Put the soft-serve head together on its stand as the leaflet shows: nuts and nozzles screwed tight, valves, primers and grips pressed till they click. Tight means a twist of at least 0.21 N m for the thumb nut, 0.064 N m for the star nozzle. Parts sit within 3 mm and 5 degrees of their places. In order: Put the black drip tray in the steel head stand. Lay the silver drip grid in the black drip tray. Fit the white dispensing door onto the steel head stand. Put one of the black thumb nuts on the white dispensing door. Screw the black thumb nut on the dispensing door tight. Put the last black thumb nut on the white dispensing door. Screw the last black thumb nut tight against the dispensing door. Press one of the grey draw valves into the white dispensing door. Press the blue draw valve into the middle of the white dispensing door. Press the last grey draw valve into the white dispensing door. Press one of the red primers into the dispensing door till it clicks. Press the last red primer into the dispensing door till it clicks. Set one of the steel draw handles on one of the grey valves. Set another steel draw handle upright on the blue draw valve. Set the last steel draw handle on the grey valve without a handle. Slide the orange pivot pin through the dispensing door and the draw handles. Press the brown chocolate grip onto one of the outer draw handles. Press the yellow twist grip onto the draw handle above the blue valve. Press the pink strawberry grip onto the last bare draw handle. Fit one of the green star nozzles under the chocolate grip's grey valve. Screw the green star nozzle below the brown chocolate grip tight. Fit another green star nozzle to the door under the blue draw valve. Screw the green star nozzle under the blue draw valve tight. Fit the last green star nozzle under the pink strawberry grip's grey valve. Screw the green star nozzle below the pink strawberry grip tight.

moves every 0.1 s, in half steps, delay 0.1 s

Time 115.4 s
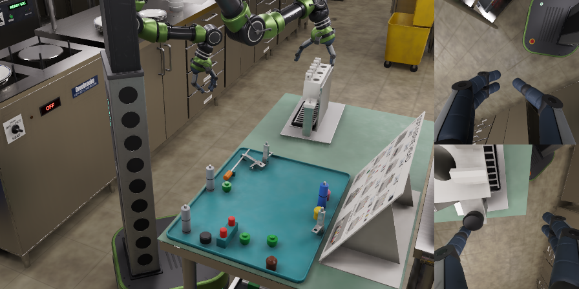C532 R593681693482598507409481536122t500429645i512568646m488568646e521630639 L486721723519598506408520467020t500519645i512482647m488482647e414641697

R493500481
R489500484t500504501
R487500483t500505501
R486500485
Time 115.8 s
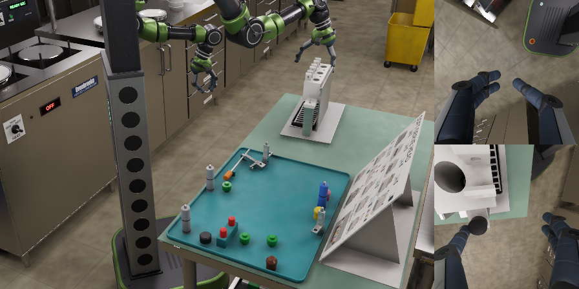C532 R593681690482598507409481536122t500429645i512568646m488568646e520631637 L486721723519598507408520467020t500519645i512482647m488482647e413641697

R486500487t500506502
R484498489t500507502
R481498491
R481498493t500508502
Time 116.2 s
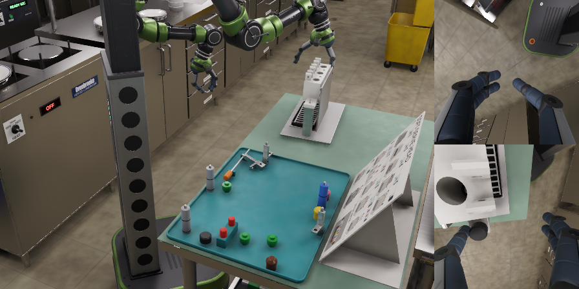C532 R591681688482598507409481536122t500428645i512568646m488568646e518633636 L487721722519598507407520467020t500519645i512482647m488482647e413641697

R480498496
R482498501t500508502
R481498503t500507502
R481500505t500507503
